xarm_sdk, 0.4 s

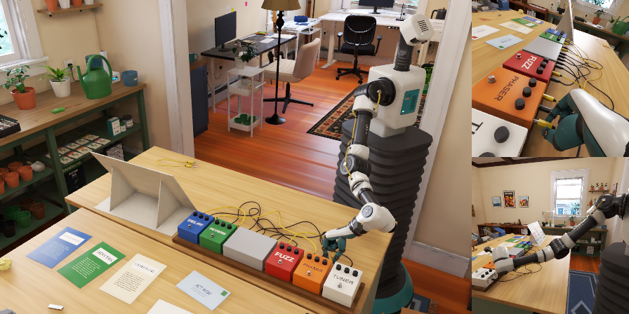R 399 -628 47, 20 -29 -94, -87 -50 -3, 0, tips 14 36 124, 16 57 125, 6 44 69, -10 40 62, -21 40 56. Base. Camera 1228 -1401 1051, -79 38 -48, 43 90 0
arm.set_servo_cartesian([398.7, -628.2, 47.2, -178.0, -20.5, -60.7])
arm.set_gripper_position(1)
arm.move_thumb(14.0, 35.5, 123.6)
arm.move_index(16.0, 57.4, 124.9)
arm.move_middle(6.2, 43.8, 69.4)
arm.move_ring(-9.8, 40.3, 61.7)
arm.move_little(-20.5, 39.6, 55.6)
base.move(0.0, 0.0, 0.0)

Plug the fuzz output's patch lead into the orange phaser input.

arm.set_servo_cartesian([402.8, -632.9, 48.0, -177.9, -20.6, -60.6])
arm.set_gripper_position(0)
arm.move_thumb(18.6, 67.9, 108.0)
arm.move_index(22.7, 24.7, 106.9)
arm.move_middle(6.2, 43.9, 64.8)
arm.move_ring(-9.8, 41.1, 57.1)
arm.move_little(-20.8, 40.4, 52.5)
